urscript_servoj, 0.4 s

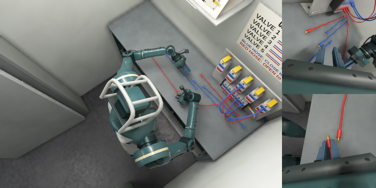R joints 41 1 -58 80 67 -85 -62, 366 126 16, -31 48 -82, 84 54 0, 11. L joints 20 55 -22 96 102 -58 -22, 498 246 102, 37 -74 -56, -59 -65 47, 21. Torso joints 444. Base. Camera 104 -274 1393, 1 36 -93, 93 -34 -12
servoj([0.7215, 0.0247, -1.0138, 1.3958, 1.1647, -1.4913, -1.0901]) # right
rq_move(228) # right
servoj([0.3489, 0.9548, -0.3841, 1.6840, 1.7758, -1.0103, -0.3838]) # left
rq_move(205) # left
set_torso([0.444])
set_base([0.000, 0.000, 0.0000])

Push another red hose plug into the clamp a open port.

servoj([0.7283, 0.0270, -1.0065, 1.4170, 1.1665, -1.5027, -1.0658]) # right
rq_move(255) # right
servoj([0.3486, 0.9562, -0.3837, 1.6866, 1.7755, -1.0098, -0.3818]) # left
